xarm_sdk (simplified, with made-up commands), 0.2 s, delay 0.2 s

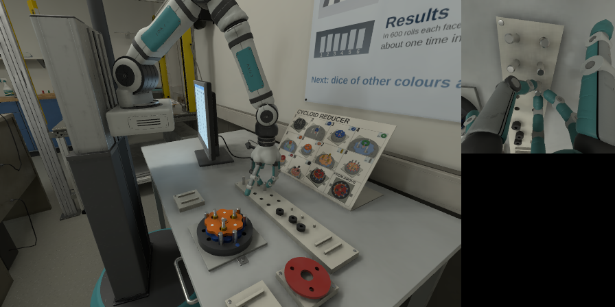R 462 -217 51, 0 -1 -100, 81 -59 0, 17, tips 0 -16 146, 108 -35 134, 10 14 146, -9 13 147, -113 -36 129. Base. Camera 162 -835 436, 25 90 -37, 96 -28 -3
arm.set_servo_cartesian([461.7, -216.6, 50.9, 179.7, 0.2, 54.1])
arm.set_gripper_position(93)
arm.move_thumb(0.0, -16.2, 146.3)
arm.move_index(108.0, -34.8, 133.6)
arm.move_middle(10.5, 14.4, 146.4)
arm.move_ring(-9.3, 13.0, 146.6)
arm.move_little(-112.7, -36.3, 129.1)
base.move(0.0, 0.0, 0.0)

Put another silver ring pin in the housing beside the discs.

arm.set_servo_cartesian([461.7, -216.5, 51.1, 179.7, 0.2, 54.1])
arm.set_gripper_position(21)
arm.move_thumb(0.0, -9.7, 146.3)
arm.move_index(112.4, -36.2, 129.0)
arm.move_middle(6.5, 9.1, 146.5)
arm.move_ring(-4.7, 6.9, 146.8)
arm.move_little(-112.9, -36.3, 128.9)
base.move(0.1, 0.0, 0.0)
